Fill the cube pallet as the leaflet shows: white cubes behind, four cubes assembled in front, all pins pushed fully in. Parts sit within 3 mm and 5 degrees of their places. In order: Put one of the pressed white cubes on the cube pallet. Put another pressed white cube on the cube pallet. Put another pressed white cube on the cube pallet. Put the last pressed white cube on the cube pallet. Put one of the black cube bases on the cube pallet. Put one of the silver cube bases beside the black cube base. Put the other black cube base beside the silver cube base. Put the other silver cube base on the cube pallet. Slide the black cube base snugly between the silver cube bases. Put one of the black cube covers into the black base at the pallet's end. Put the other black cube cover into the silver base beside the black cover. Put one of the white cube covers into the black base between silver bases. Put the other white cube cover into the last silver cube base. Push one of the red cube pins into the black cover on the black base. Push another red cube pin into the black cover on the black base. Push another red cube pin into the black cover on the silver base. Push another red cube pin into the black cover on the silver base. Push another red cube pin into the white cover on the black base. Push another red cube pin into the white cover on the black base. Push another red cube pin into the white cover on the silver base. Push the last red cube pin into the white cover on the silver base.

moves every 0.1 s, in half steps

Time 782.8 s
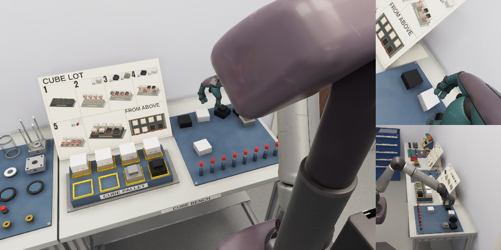C541 R520673485500600499430500571044t515517624i523577625m507577625r490540566l479539560e553579388

R586508591502484501500
R570514575502486501500
R547526550
R528538528
R513534510
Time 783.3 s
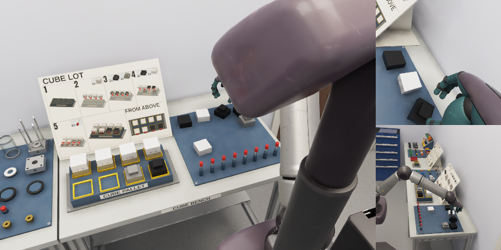C541 R533678498500600499424500566045t515517624i523577625m507577625r490540566l479539560e561590402

hold
R500504500
hold
hold
hold
R499520497501498498500
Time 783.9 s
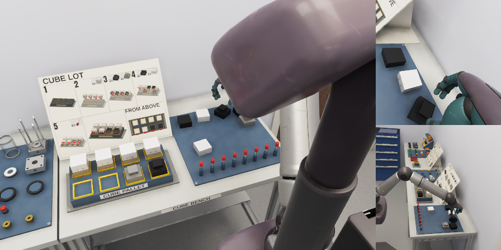C541 R533680499500600500425500566045t515517624i523577625m507577625r490540566l479539560e561591403

R498540496e495514513
R498552496e496520519
R499546497e499520518
R501530498
hold
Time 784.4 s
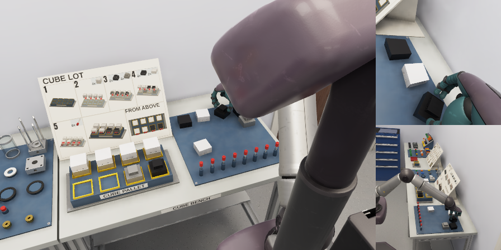C541 R532690498500600500424500565045t515517624i523577625m507577625r490540566l479539560e561595406

hold
Rt500506500i500495500m500494500
Rt500512500i500488500m500488500
Ri500488500m500489500
Rt501506499i500497499m500497499r500501499l500500499
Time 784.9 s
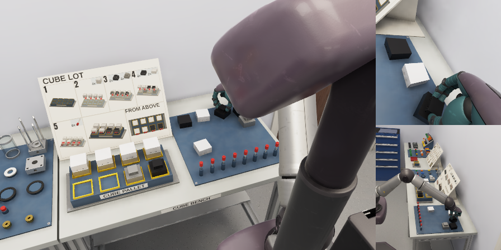C541 R532690498500600500424500565027t515525624i524567626m507567626r490540566l479539560e561595406

Rt502515496i499495498m499494497r500500497l500500498
Rt503526491i498490497m499489495l501500497
Rt503527491i498487497m499487495r500500497
Rt502527491i499485496m500485495r500500497l501500497
Rt502527490i499484495m500485494r500500497
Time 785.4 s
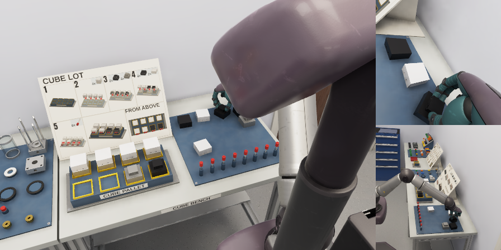C541 R532690498500600500424500565024t515528624i523567625m506567625r491540562l480539556e561595406

Rr500500497l500500498
Ri498486496r499500497l500500498
hold
R501494498t502527490r500501498l500501498
R501472498
R498446496t502525491i499487496m499487495
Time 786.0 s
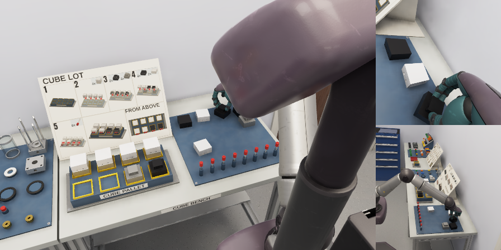C541 R532689498500600500424500565024t515528624i523567625m507567625r491540558l479540553e561594406

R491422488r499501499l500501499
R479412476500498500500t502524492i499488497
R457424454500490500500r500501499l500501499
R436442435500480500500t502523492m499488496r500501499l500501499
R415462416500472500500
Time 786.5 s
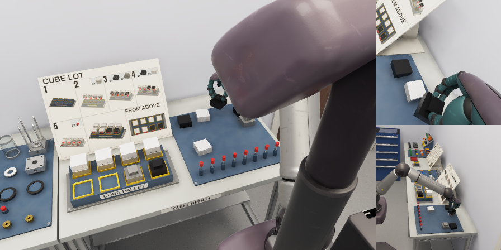C541 R527673493500600500422500562024t515528624i524567625m507567625r490541557l478541551e558585397

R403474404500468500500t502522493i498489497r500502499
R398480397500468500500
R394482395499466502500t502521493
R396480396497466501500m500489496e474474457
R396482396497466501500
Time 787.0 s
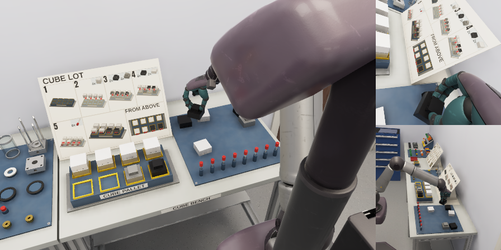C541 R502667469500600501408500538025t515528624i523567625m506567625r490543556l478542551e554577386

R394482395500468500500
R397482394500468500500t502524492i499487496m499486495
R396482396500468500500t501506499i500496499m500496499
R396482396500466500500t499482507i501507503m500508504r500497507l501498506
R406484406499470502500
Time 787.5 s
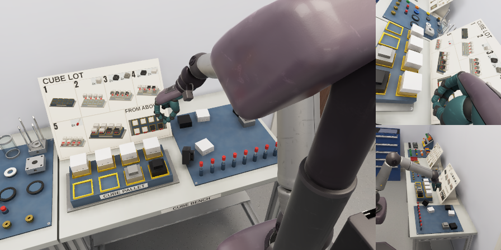C541 R478664446500600501401500513000t516544620i523558623m506557622r490542557l478541552e549574378

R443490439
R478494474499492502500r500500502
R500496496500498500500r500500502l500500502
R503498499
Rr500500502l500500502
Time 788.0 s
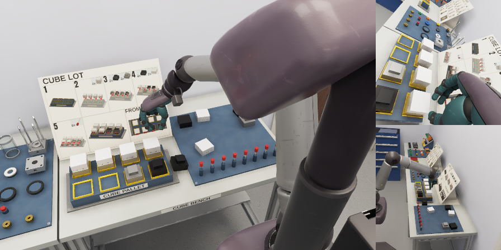C541 R470662438500600500400500505020t515529625i523564625m506564625r490540564l479539558e547573377

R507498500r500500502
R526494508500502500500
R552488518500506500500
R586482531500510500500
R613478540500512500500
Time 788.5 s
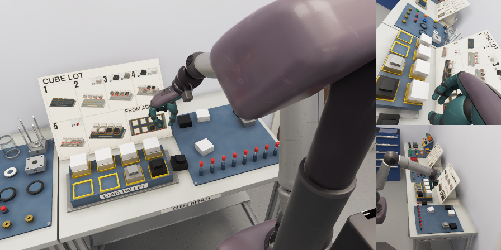C541 R481660442500600500400500509020t515529625i523564625m506564625r490540566l479540559e550572375

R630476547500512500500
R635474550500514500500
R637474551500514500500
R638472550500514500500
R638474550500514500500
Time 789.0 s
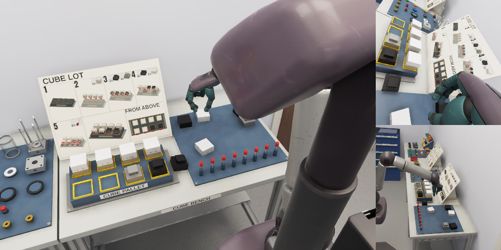C541 R511655454500600501402500520020t515529625i523564625m506564625r490540566l479540559e559570372

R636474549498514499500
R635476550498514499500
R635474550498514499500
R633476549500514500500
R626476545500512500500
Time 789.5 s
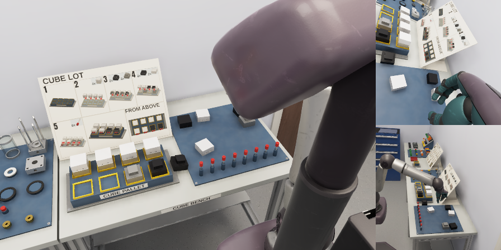C541 R542649465500600500405500531020t515529625i523564625m506564625r490540566l479540559e566572376

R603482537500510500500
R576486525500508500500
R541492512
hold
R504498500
